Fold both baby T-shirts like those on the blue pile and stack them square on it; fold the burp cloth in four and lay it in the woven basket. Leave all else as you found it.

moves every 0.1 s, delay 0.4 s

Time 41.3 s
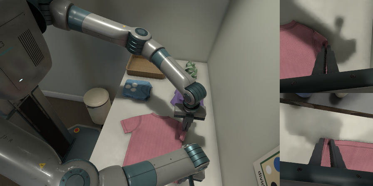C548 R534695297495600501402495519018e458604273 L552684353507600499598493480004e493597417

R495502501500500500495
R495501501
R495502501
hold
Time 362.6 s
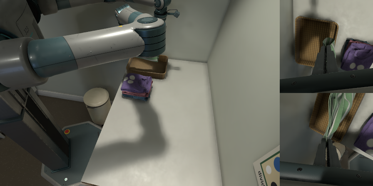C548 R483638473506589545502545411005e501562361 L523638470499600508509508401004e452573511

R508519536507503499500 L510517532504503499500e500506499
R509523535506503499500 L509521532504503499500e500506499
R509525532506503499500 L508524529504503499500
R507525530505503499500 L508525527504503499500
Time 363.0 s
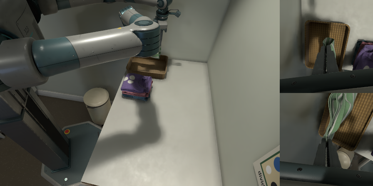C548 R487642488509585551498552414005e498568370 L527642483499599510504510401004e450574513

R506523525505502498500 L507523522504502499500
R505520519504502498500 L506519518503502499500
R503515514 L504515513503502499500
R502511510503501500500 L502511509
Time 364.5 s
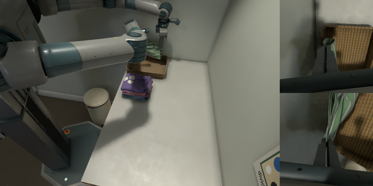C548 R493659510513579560494561421005e489587386 L533659503502598518498519402004e450581512

hold
L499498499
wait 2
R499501498 L499500498
R499505498499500500500 L499504498
R499511497497500500500 L498509497
R499517496496501500500 L498514495
R498521494496501500500 L498518493
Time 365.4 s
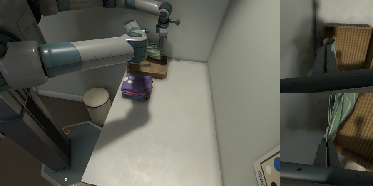C548 R493659510513579560494561421005e489587386 L533659502502598518498518402004e450581512

R497524491496500501500 L497520491
R496524488495500501500 L496522489
R496525486495501501500 L495524487499501500500
R495524485495501501500 L495525485498501500500
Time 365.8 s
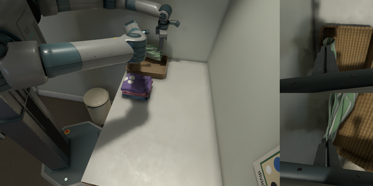C548 R493663509513580558493559419005e488588387 L533662502502598518498519402004e450583511

R495522484496501501500 L495523484497501500500
R495520483496501501500 L495521481496501501500
R495518481495501501500e500503497 L495519479496501501500
R495516480495501501500e500504499 L495518478496501501500
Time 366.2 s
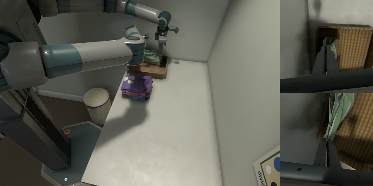C548 R492672506512584553492554416005e486592388 L532670498501598518498518402004e450588510

R495515478494501501500e501503497 L496518478496501500500
R495514478494500501500 L495516479495501500500
R496512479494500501500 L495514479495500501500
R497508482494500501500 L495509482496500501500
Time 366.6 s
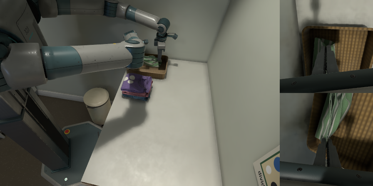C548 R491680500512587548491549413005e486595386 L530679492501599514497514401004e450593508

R497506485 L496506485497500500500
R498503490497500501500 L497503490498500500500e503501495
L498501495
R499499497499500500500
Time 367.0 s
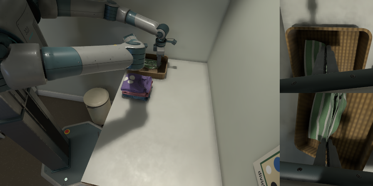C548 R489686493511590542490543410005e487595385 L529685485500600508496508400004e450598506

hold
hold
R499498499500500500508 L499499499500500500509
R499499499 L499499498
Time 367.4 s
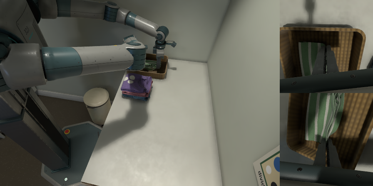C548 R489688489510592538489539408005e488595384 L528687481500600505496505400004e450598505

R499499498500500500514 L499499497500500500514
R499499496500500500504 L499499497500500500505
R498499495500500500497 L498499496
R498499494 L498499495499500500509
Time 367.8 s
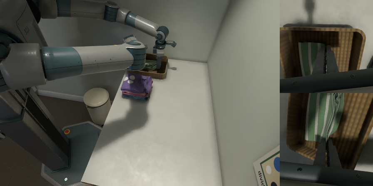C548 R489688489510592538490539408005e488595384 L528688481499600505496505400004e450598505

R498499493500500500511 L498498494499500500517
R499498492499500500500 L498497493498500500500
R498497492498500500507 L498496493497500501507
R498495492497500500500 L498495492497500501500
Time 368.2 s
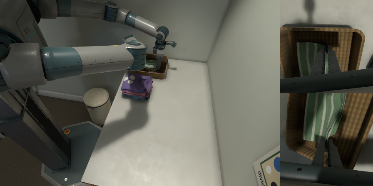C548 R489688488510592537489538408014e488595383 L528688481499600505496505400009e451598504

R497493492497500500506 L498494492497500501505
R498490493 L498491493497500500500
R498487494499501501500 L498487495497500500500
R498482496 L498482496
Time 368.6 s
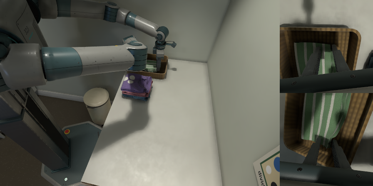C548 R488688486510593536490537408032e489594382 L528687478499600502496502400033e450599505

R498477497501500500500 L499478496
R499472497502500499500 L499473496499500500500
R500470497502500499504 L499469497499500500505
R500470497502500500500 L499467497
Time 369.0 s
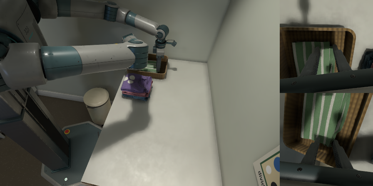C548 R488685484510594534489535407038e490592381 L527685476498600498496498400038e450598506

R500471497501499500507 L499468496500500501503
R499472496 L499469496
R498471494500499500510 L499469495500499500503
R497471493 L498469494e504483501
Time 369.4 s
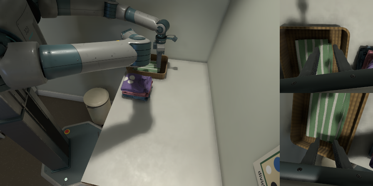C548 R488676483511593535489536408038e493586379 L527676475499600497496497400043e450594508

R497471492500499500500 L497470494500499500500
R498475493 L497475495
R498480494 L498481496
R499489497 L498489497
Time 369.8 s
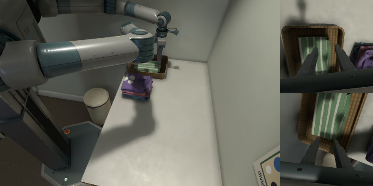C548 R488666482510593536490537408049e495580377 L527665474498600497496497400049e450589509

R499495498500500500504 L499495498500500500504
hold
hold
L499498499500500500497
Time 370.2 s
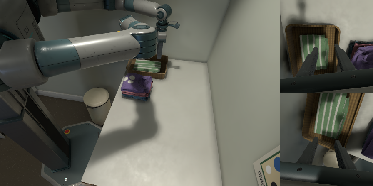C548 R487656480510593536491537408048e496574374 L527656473498600497497497400049e450583511

hold
hold
R500499498500500500503 L499499499
hold
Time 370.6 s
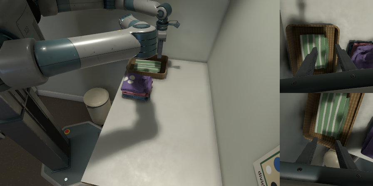C548 R487655480510593536491537408052e497573374 L527655473498600497497497400053e450583511

R499499499500500500494
R499499499
R499498498 L499498498500499500504
R497495493499499500504 L498496496
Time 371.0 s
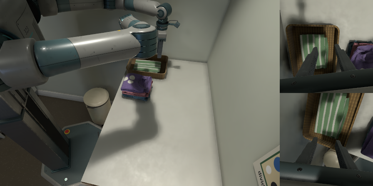C548 R487655480510593536491537408056e497573374 L527655473498600497497497400050e450583511

R495491487498499500512 L497493493500498500512
R493485477497499500500 L495488489501498500500
R492481469496499500512 L494484486501497500512
R490476461495499500500 L492480482501496500500
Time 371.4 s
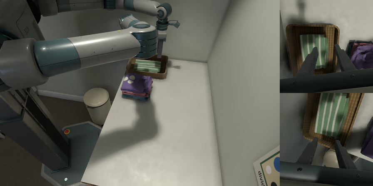C548 R487655480510593536491537408050e497573374 L527655473498600497498497400050e450583511

R488473455494498500512 L491478479501495500512
R487474448493498500500 L490477477501494500500
R487476443493497500508e508473465 L489477477501494501508
R488480440493498501500e507476463 L488480478501494501500
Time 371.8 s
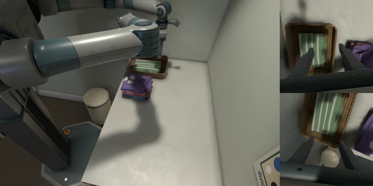C548 R485651473510594533492534406074e498569370 L526651470498600497500497400074e451581511

R489483440493498501506e506480462 L487484478500495500506
R488486441493497501500e505483461 L487486478500495500500
R488487441493497502506 L487486479500494500506
R487488441493497502500 L487486479501494500500
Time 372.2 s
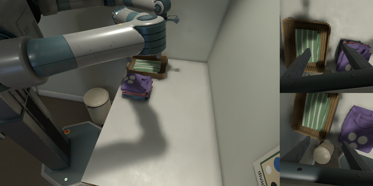C548 R481642455510596527494527404094e502559359 L522644462499600498507498400094e452578510

R487489440493497502505 L486486479501495500505
R487490440493497502500 L487487479500495500500
R488490439493497502506e497487458 L487488480500495500506
R487490439493497502500 L487489481500494500500
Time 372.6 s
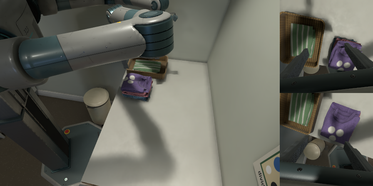C548 R477637434508598520497520402106e503552345 L518638455499600499514499401106e453576509

R487491440493497502506 L487489482500494500506
R486492441493497503500 L487490483500495500500e503494496
R487494444494497503504 L487492484500495500503
R489496448495498502500e491497457 L488495486501496500500
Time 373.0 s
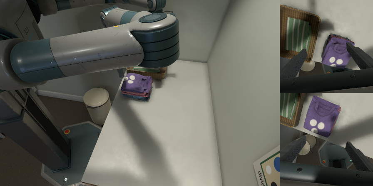C548 R473633413505599512500512401117e503547329 L514634447499600499521499402117e454574508

R492499454495498502500e491497462 L488497487500497500500
R494500464e492499470 L490498490500497499500
R495500475497499502500 L492500494
R496499486498499501500 L495499497
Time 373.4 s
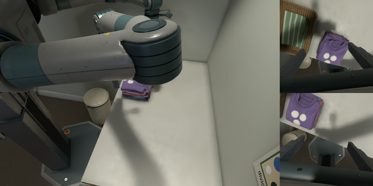C548 R469630391503600505504505400127e501544313 L509630441500600499528500404126e455572506

hold
hold
hold
hold
